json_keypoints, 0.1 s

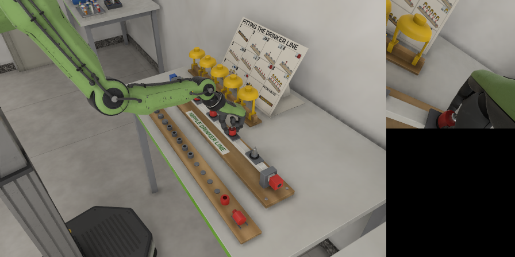R 540 -348 96, -2 -5 -100, 92 -39 0, 11, tips 14 28 124, 15 63 125, 7 44 64, -10 42 57. Base. Camera -48 -939 786, 45 63 -63, 78 -62 -7
{"arm": {"points": [543.2, -342.4, 215.6, 526.3, -342.0, 95.8, 554.6, -354.2, 95.7], "thumb": [14.4, 27.5, 124.0], "index": [15.1, 63.2, 125.4], "middle": [6.8, 43.5, 64.4], "ring": [-9.8, 41.5, 56.9]}, "base": [0.0, 0.0, 0.000]}

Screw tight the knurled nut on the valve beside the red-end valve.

{"arm": {"points": [539.1, -351.2, 216.2, 531.8, -343.2, 96.2, 549.2, -353.1, 96.2], "thumb": [16.8, 46.0, 118.9], "index": [17.6, 45.2, 119.5], "middle": [6.8, 44.0, 63.7]}}
